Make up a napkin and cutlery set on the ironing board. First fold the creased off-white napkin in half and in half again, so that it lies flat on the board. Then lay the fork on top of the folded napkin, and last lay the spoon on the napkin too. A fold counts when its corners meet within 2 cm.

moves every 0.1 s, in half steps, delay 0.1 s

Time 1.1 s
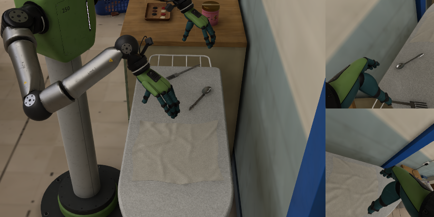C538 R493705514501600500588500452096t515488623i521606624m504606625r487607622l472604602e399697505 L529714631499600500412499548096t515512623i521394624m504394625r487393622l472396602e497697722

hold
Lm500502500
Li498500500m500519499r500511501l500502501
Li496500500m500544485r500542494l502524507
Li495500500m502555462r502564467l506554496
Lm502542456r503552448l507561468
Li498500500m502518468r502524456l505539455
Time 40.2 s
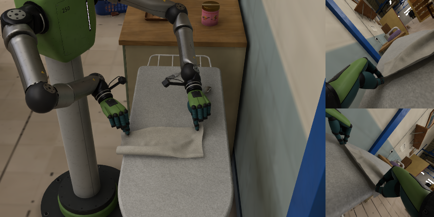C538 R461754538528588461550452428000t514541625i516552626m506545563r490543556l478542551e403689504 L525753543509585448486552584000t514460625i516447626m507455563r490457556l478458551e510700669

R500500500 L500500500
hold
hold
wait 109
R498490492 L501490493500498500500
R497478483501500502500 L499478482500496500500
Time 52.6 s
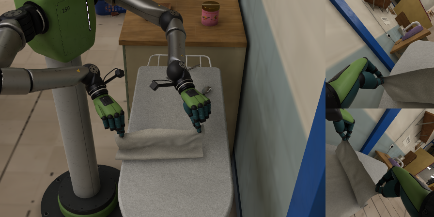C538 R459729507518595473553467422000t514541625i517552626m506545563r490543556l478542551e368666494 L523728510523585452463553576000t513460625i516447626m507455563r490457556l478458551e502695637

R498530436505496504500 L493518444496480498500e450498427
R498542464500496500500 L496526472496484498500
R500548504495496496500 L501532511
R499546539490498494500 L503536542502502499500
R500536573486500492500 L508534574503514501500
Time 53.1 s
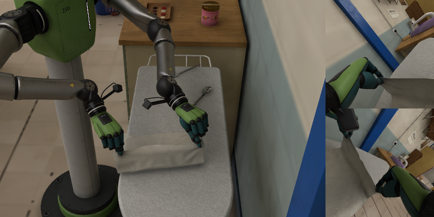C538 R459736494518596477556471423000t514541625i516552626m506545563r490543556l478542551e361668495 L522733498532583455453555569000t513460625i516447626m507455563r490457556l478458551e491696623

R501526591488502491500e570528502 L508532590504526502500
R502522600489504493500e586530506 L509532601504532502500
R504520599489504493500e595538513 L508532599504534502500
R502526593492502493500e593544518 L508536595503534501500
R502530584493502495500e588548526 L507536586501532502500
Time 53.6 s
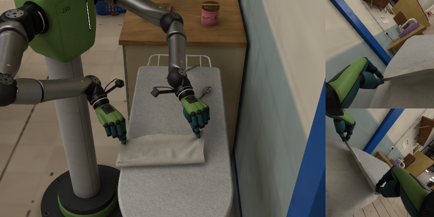C538 R460743517524591466552458426000t514541625i517552626m506545563r490543556l478542551e380676496 L524742521521585452468553579000t513460625i516447626m507455563r490457556l478458551e505699648

R501532575494502497500e579550529 L506538575501528502500
R502532564496502498500e565548530 L507534565501522502500
R501530550497502499500 L505530553500516500500
R501526538497500499500 L504524539500510500500
R500516525497500499500 L503518526
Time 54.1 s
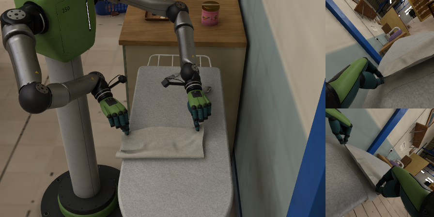C538 R461751536527588461549453427000t514541625i517552626m506545563r490543556l478542551e399689503 L525751540510585448486552584000t513460625i516447626m507455563r490457556l478458551e511696665

R502510515 L502510515
R501504506 L502504508
hold
hold
hold
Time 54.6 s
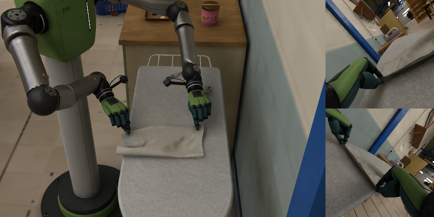C538 R461754540527588460549452427000t514541625i517552626m506545563r490543556l478542551e403692505 L525754544508585449488552584000t513460625i516447626m507455563r490457556l478458551e511697668

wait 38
L500500500
R497500499 L498500501
R495500498 L496500500
R494500497t503519492i503481492 L496500500
Rt503514495i503486495m500500502r500499502l500499501 L497500499t503485495i503516494m500500502r500501502l500501501
R497500499t501506498i500494498m500499507r500498506l501498505 L497500499t502493497i501507497m500502507r500501503l501502506
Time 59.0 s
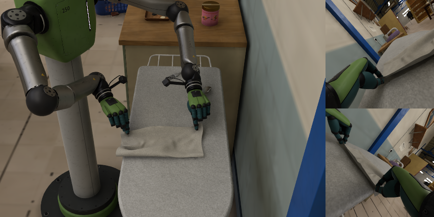C538 R460754539527588460549452427000t514541625i518552626m506545563r490543556l478542551e402692505 L525753544508585449488552584000t513460625i516447626m507455563r490457556l478458551e511697669

R497500499t501495499i498506499m500500508r500496507l500499506 Lt501505499i499494500m500501507r500502508l501502505
Rt500494499i497508499m500500506r500498507l501498507 Lt501506499i498493500m500500506r500502507l501501507
Rt502493499i498508499m500500505r500499505 Lt502506499i499493499m500500506
Rt500496500i498505500r500500502 Lt501503500i500496500m500500502r500501503l500501502
Rt500499500i499501500r500500501l500500501 Li500499500m500500502r500500502l500500501
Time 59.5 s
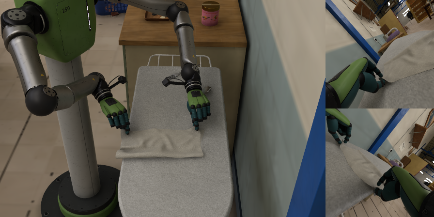C538 R460754539527588460549452427002t515535624i516559625m506544573r490540565l479539559e402692505 L524753544509585449488552584001t515465624i516441625m507457573r490460565l479461559e511697669

Rt500498500i500501500 Lt500502500i500498500m500500501
Lt500502500
Rt500496500i499504500 Lt500503500i500497500
R499500503 L499500503t500503500i499497500
R499498507t500496500i499504500 L499498507t500504500i499496500
R500492521t500497500i500504500 L500494521t500504500i499496500
R505488536502498499500t500496500e539494517 L502488531
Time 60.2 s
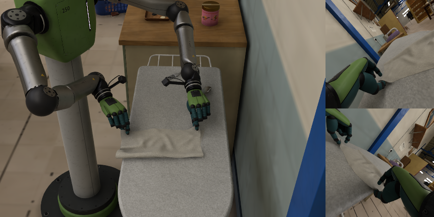C538 R460754540527588460549452427009t515530624i515563625m506544574r490540566l479539559e402692505 L524753544508585449488552584008t515470624i515437625m507457574r490460566l479461560e511697669

R506486543503496498500t500495500i500505500e592428533 L503482530t500505500i500495500
R503478521500500500500e617372548 L501478522
R498472504496504500500e580398540 L501476518
R497472506e533452522 L500476516
R499476514e520474514 L499474514
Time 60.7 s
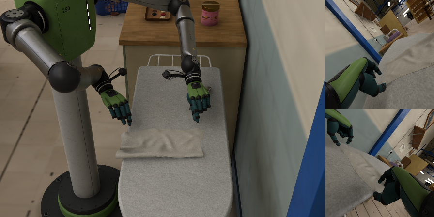C538 R461749547528587460549451428017t515524624i515569625m506544574r490540566l479539559e421675513 L525748551508585448487552584017t515475624i515431625m507457574r490460566l479461560e512693677

R503470517e525462520 L502472520
R503462521e530448529 L501464522
R500466516e525454525 L500466516
R499484507 L499482507
R500498500499500503500
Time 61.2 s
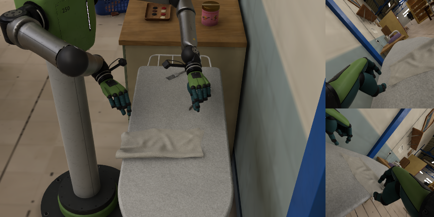C538 R461740551528587460549451427018t515524624i515569625m506544574r490540566l479539559e428665519 L525740556509585448488552584017t515476624i515431625m507457574r490460566l479461560e514686682

R500500500
R501500502500500500500
R498500497500498500500t501498500i500502500 L498500501t500502500i500498500
R497500490502494503500 L496498500501498502500
R493500479504488507500t500497500i500503500 L488496500501496502500t500503500i500497500
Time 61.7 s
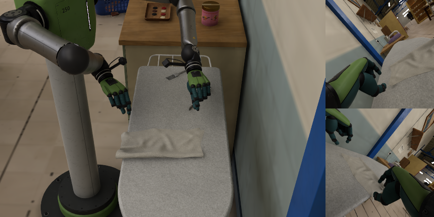C538 R460740551527588460550452428018t515524624i515569625m506544574r490540566l479539559e428664519 L525740556508585449488552584017t515476624i515430625m507457574r490460566l479461560e514686682

R487498466506482510500 L479494500503492501500
R482498457509476511500t500497500i500503500e415464440 L470494501503490501500t500503500i500497500
R479498450511472515500e376476423 L466490501503488501500
R476500445510470517500t500497500i500503500e348482423 L463490500505488502500t500504500i500497500
R476498445510468517500e332488435 L463488500505486502500
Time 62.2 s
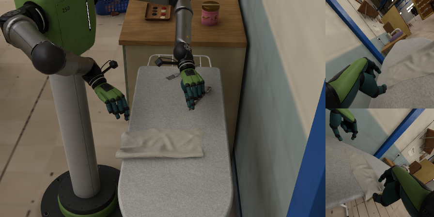C538 R457740542525592470566462436024t515520624i515574625m506544574r490540566l479539559e409656506 L519738557511587451480550584023t515480624i515426625m507457574r490460566l479461560e513689684

R477498444512468516500t500496500i500503500e323498451 L463490500504486502500t501504500i500497500
R477498444512468516500e325508471 L464492502504488502500
R477498444510466517500t500496500i500503500e336516487 L464490502504488500500t500503500i500497500
R477498444510466517500e356520501 L463490500504486500500
R478498441512468516500t500497500i500504500e380520511 L463490500505486502500t500503500i500497500
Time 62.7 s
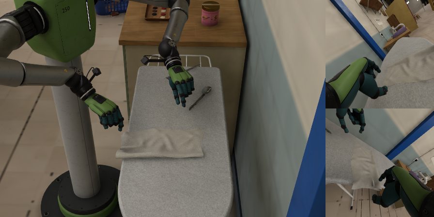C538 R450740527515598485588480457030t515516624i515577625m506544574r490540566l479539559e364656495 L509735557516589456469546583030t515484624i515423625m507457574r490460566l479461560e512692682

R479500443512468516500e407518514 L465490499504488502500
R479500447512468516500e432514513 L465490499504488502500i500498500
R480500449510466513500e451510512 L462492498505486502500
R484500456509466508500e466510510 L464492493505486502500i500499500
R487500468508466502500e474514508 L464494489504486502500
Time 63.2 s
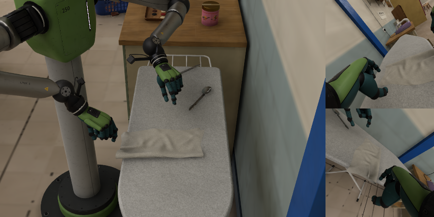C538 R444740513503600498599496484035t515513624i515581625m506544574r490540566l479539559e341660499 L499733557519591462458542580034t515487624i515419625m507457574r490460566l479461560e512694676

R491502480506466494500e476520507 L462496482504484502500
R493504488506466487500e478526506 L462496478503484501500
R496504493507466484500e481528506 L465498474503484501500
R497504495507466484500e486526503 L465498474504484502500
R497504495506466483500e494524501 L462498473504484502500
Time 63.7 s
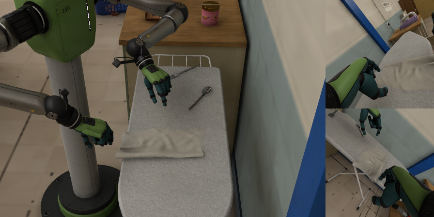C538 R442740508509599506598490515035t515513624i515581625m506544574r490540566l479539559e335666501 L490731553523592468446539575034t515487624i515419625m507457574r490460566l479461560e510697661

R497504495506466483500e498520501 L463498475504484502500
R498504497506466483500 L463498475502484503500
R498504497508466482500 L465498474501484502500
R500504496508466482500 L464500472503484501500
R499504494507466480500 L462500473504484502500
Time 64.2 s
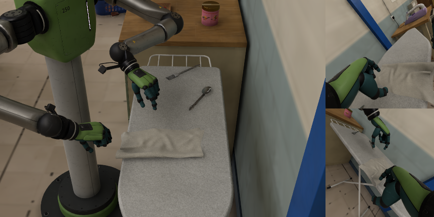C538 R441741507521596516587474543035t515513624i515581625m506544574r490540566l479539559e335670500 L480731546525593474435536567034t515487624i515419625m507457574r490460566l479461560e504700645

R501506497507468480500 L461502476500484500500
R500508500510474481500 L460508479497486495500
R503510505511482482500 L460516482494490490500
R503512510512490484500e511530499 L461522488492492486500
R505510513513494486500e500544504 L467524494489494485500
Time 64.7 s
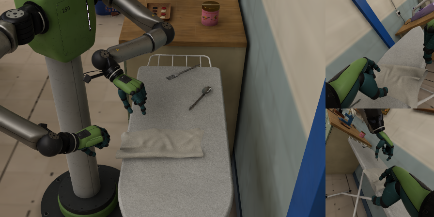C538 R442743507532590530567456560035t515513624i515581625m506544574r490540566l479539559e341674498 L469732540531592476428539557034t515487624i515419625m507457574r490460566l479461560e494704630

R504512511513496486500e495552507 L468524495488496484500e465534483
R507512512513498486500e493556511 L468528495487496482500e459548489
R505514513513500486500e492558514 L466532496487496482500e456552491
R506516515514500485500e494562517 L463534496486496480500e450552494
R507518517517500481500e496572521 L458540494483496475500e440562495
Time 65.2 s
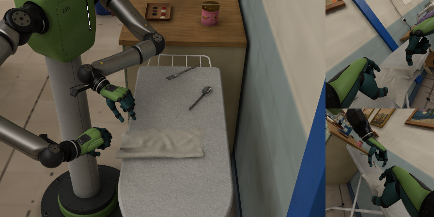C538 R444745511542581541558441556035t515513624i515581625m506544574r490540566l479539559e341687500 L461739538546583468433556549034t515487624i515419625m507457574r490460566l479461560e484714626

R509522520520500479500e500580528 L455546493481494471500e430566498
R512530516519502480500e509576527 L460552495482496476500e433560504
R517534513514502485500e517566525 L475552496486496480500e446550510
R519536510508500491500e522558522 L494548497490498487500e460540518
R519536505504500495500e524550521 L503542498493500492500e472534520
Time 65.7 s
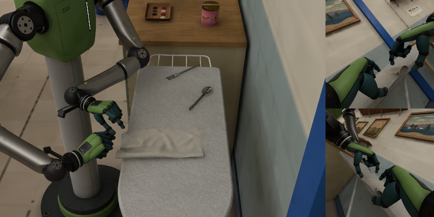C538 R447752515555565552547424545035t515513624i515581625m506544574r490540566l479539559e342707507 L452751537564566460445575536034t515487624i515419625m507457574r490460566l479461560e468729626

R514528501e518536515 L509530500498500497500e484524521
R509516500e512522509 L507518501e490516515
R504506500
hold
R500500500 L502500499
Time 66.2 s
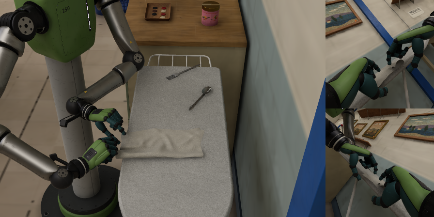C538 R450758516556563554545422544035t515513624i515581625m506544574r490540566l479539559e346715510 L453757536566562458448578534034t515487624i515419625m507457574r490460566l479461560e463735630

hold
R506502499 L504502500
R523504496e523520508 L518504499e502510515
R537506493i500499500e536530511 L531506498i500501500e500516525
R536504495e534526511 L531506501e502514524
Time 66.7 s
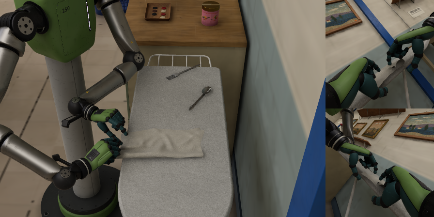C538 R454758515556563553545422544035t515513624i515581625m506544574r490540566l479539559e348717511 L455758536566563458447578534034t515487624i515419625m507457574r490460566l479461560e463736632

R524500498t500503500i500496500e523518508 L523500501t500497500i500503500e503508517
R511494499t500506500i500496500e510510506 L512494500t500495500i500504500r500500499e500508512
R502490496t500501500i500500501e500504504 L501490502t500499500i500501500r500500499e494508510
R498490497t500504500i500497500e498504504 L497490502t500496500i500504500r500501500e492510509
R498492497t500503500i500495500e498506504 L498492504t500496500i500505500m500500499r500500499e492510509
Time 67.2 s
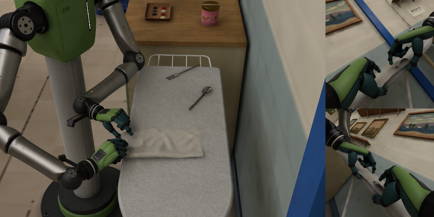C538 R458757514556563553545422544030t515516624i515579625m506544574r490540566l479539559e353721513 L459757536566563458447578534030t515484624i515422625m507457574r490460566l479461560e463739636

R499494498t500499500i500499500e498506505 L499494503t500500501i499500500m499500500r500500501e490510510
R499494498t500504500i500496500e498506505 L498496501t500497500i500503500e491508508
R496498498i500496500e499508507 L497498502t500496500i500505500m500500501r500500501e494506506
Rt500508500e501510506 Lt500491500i500505500
R498502497t500504500i500496500 L498502504t500496500i500505500
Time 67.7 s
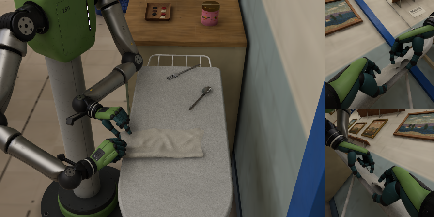C538 R457756514556563554545422544023t515521624i515572625m506544574r490540566l479539559e352723514 L458756537566563458447578534022t515479624i515428625m506457574r490460566l479461560e461741638

R500502496t500506500i500496500e504508507 Lt500496500i500505500
R498504497t500503500i500496500 L497504502t500496500i500505500
Rt500506500i500493500 L497504502t500492500i500505500
R498502497t500503500i500496500 Lt499496500i500505500
R498504497t500506500i500493500 L499502503t499496500i500505500
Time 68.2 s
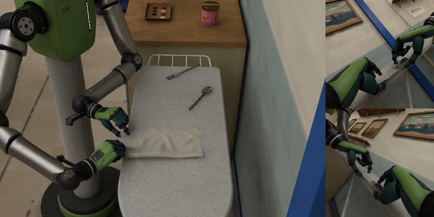C538 R457757513556563553545422544012t515528624i516565625m506544574r490540566l479539559e353725516 L458757538566562458448578534010t516470625i515435625m506457574r490460566l479461560e460741639

R498504497t500503500 L499504503t499496500i500505500
R498504497t500503500i500495500 L497504502t500495500i500505500e489508509
R498504497t500503500i501495500 L497504502t501495500i501505500
Rt500504500i501495500 L497504502t501495500i501505500
R499502498t500504500i501495500 Lt500495500i501506500
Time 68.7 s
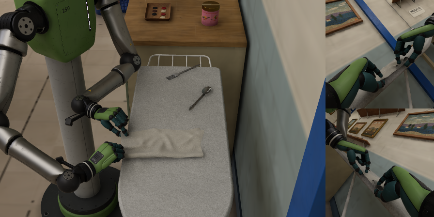C538 R456758512556563553545422544003t515533624i516558626m506544574r490540566l479539559e353725516 L457757538566562458447578534000t515464625i516442626m506457575r490460566l479461560e459743640

Rt500504500i500495500 Lt500495500i501505500
Rt499504500i500495500 Lt500495500i501506499
Rt499504500i500494499 Lt500494500i501506499
Rt500505500i501493498 Lt500493499i501507498
Rt500506500 Lt500492499i500505499
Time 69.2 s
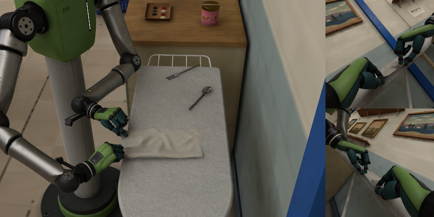C538 R456758512556563553545422544000t515537625i516553626m506544574r490540566l479539559e353725516 L457758538566562458448578534000t515460626i517446626m506457575r490460566l479461560e459743640

Rt500507500i500498500 Lt500492497i501508497m500500499r500500499
Rt501506499i501496499 Lt501488496i502511496m500500497r500500497l500500498
Rt501512496i502488496m500500499r500501499l500500499 Lt501487496i502514495l501500497
Rt502519492i503481492m500500497r500500497l501500497 Lm500500497r500500497
Rt503521491i504478491 Lm500500497r500500497l501499497
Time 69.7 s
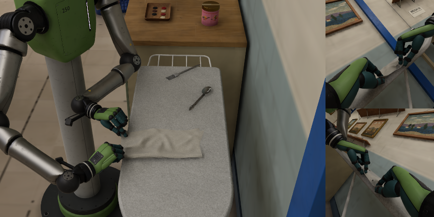C538 R456758512556563553545422544000t514539626i517553626m506544573r490540565l478539559e353725516 L457758538566562458448578534000t515460626i516445626m506457572r490460564l479461557e459743640

Rt502521492m500500497r500500497l501501497 Lm500500497r500500497
Rm500500497r500500497l501501497 Lm500500497r500500497l500500498
Rm500500497 Lm500500497l500500498
Rm500500497r500500497l500500498 Lm500500497r500499498
R500500500m500500497l500500498
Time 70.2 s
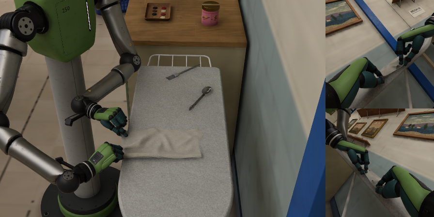C538 R456758512556563554545422544000t512540625i517551626m506544568r490540561l479540554e353725516 L457758538566562458447578534000t515459626i516445626m506456567r490460560l479460554e459743640

Rm500500497r500501497l500500498 Lm500499498l500499499
Rm500500497l500501498 Lr500499499
Rm500500497
Rm500501498r500501499 Lr500499499
Rl500501499
Rm500501499r499501499
Rr499501499
hold
Rr500501499
hold
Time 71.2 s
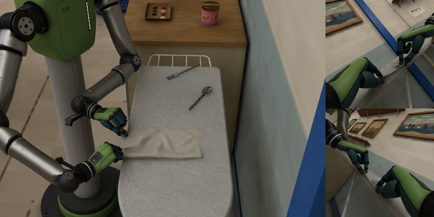C538 R456758512556563553545422544000t512540625i517551626m506545562r490543556l478542551e353725516 L457757538566562458447578534000t515459626i516445626m506455565r490458558l478459553e459743640

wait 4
Lm500500501r499500501e513490490
L500500500l500500501e534470474
Le546454460
Le546448455
Le541444454
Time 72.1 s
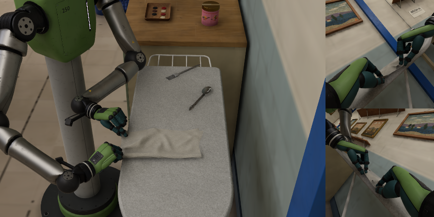C538 R456758512556563553545422544000t512540625i517551626m506545562r490543556l478542551e353725516 L457758538566562458448578534000t515459626i516445626m506455566r490458559l478459553e464737635

L499500498e532442452
Le526440453
Le519440452
Lr500500499l501500499e514438453
R500496500 L500496500501500502500e510444460
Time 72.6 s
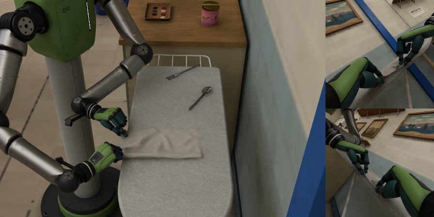C538 R456758512556563553545422544000t512540625i517551626m506545562r490543556l478542551e353725516 L457758538566562458448578534000t515459626i516445626m506455566r490458559l478459554e473722622

R500492500498500501500 L500490500502500503500m500500499e508460474
R501480502496500505500 L501478502504500507500e512472489
R502460503493500508500 L501460502506498510500r500499499e521472497
R502438508487500514500 L503438505511498515500m500500499l500500499e530468504
R502420512483500519500 L503418510515498522500t501487496e539460508
